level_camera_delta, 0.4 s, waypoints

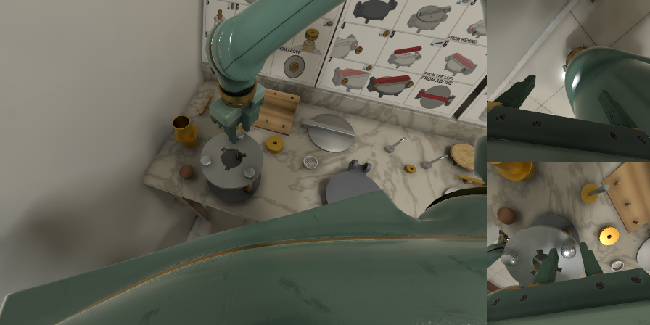R -11 381 270, 0 100 1, 69 -1 72, 38. L -240 882 -73, 0 100 0, 97 0 26, 110. Base. Head -15 64. Camera 1351, 0 90 44, 100 0 0

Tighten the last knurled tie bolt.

R499501500500498500500 L500500501 B500500500 E500500
